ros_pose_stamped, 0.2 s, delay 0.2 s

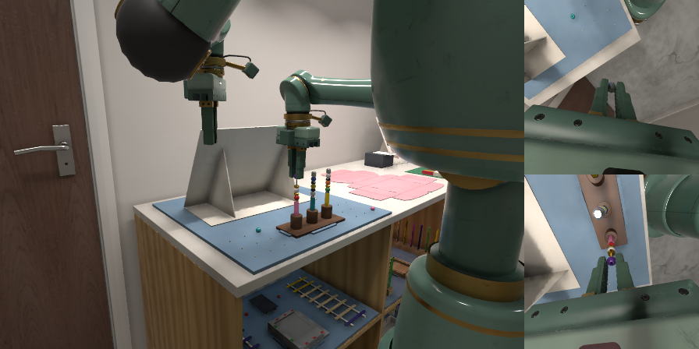R 418 5 967, 0 0 -100, -100 -8 0, 14. L 401 247 1074, 0 0 -100, -77 63 0, 12. Base. Camera -174 499 1142, 81 -53 -23, -55 -84 0
right_pose: {position: {x: 0.4175, y: 0.0047, z: 0.9672}, orientation: {x: 0.735, y: -0.678, z: 0.000, w: 0.002}}
right_gripper: {position: 0.0140}
left_pose: {position: {x: 0.4011, y: 0.2469, z: 1.0740}, orientation: {x: 0.429, y: -0.903, z: 0.000, w: 0.000}}
left_gripper: {position: 0.0123}
base: {forward: 0.0000, left: 0.0000, turn_left: 0.000}

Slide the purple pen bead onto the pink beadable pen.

right_pose: {position: {x: 0.4177, y: 0.0047, z: 0.9605}, orientation: {x: 0.735, y: -0.678, z: 0.000, w: -0.002}}
right_gripper: {position: 0.0113}
left_pose: {position: {x: 0.4011, y: 0.2467, z: 1.0743}, orientation: {x: 0.429, y: -0.903, z: 0.000, w: 0.000}}
left_gripper: {position: 0.0095}
base: {forward: 0.0001, left: -0.0002, turn_left: 0.000}
